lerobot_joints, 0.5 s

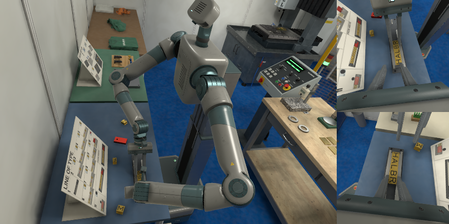R joints 61 -5 -111 96 -136 51 30, 359 274 885, 3 49 -87, 100 -6 0, 29. L joints 2 75 -30 108 -83 61 -80, 393 410 940, -3 -50 -87, -100 5 0, 46. Torso joints 903. Camera 512 930 1910, -27 -72 -64, -96 24 14
{"right_j1.pos": 60.9, "right_j2.pos": -5.4, "right_j3.pos": -110.7, "right_j4.pos": 95.7, "right_j5.pos": -136.0, "right_j6.pos": 51.2, "right_j7.pos": 29.7, "right_grip.pos": 23, "left_j1.pos": 2.5, "left_j2.pos": 74.9, "left_j3.pos": -29.5, "left_j4.pos": 107.9, "left_j5.pos": -82.6, "left_j6.pos": 61.4, "left_j7.pos": -79.6, "left_grip.pos": 36, "t1.pos": 902.7}

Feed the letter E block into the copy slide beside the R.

{"right_j1.pos": 60.8, "right_j2.pos": -5.4, "right_j3.pos": -110.6, "right_j4.pos": 95.7, "right_j5.pos": -136.1, "right_j6.pos": 50.9, "right_j7.pos": 29.7, "right_grip.pos": 36, "left_j1.pos": 2.5, "left_j2.pos": 74.9, "left_j3.pos": -29.5, "left_j4.pos": 108.0, "left_j5.pos": -82.6, "left_j6.pos": 61.3, "left_j7.pos": -79.5, "left_grip.pos": 36, "t1.pos": 902.7}
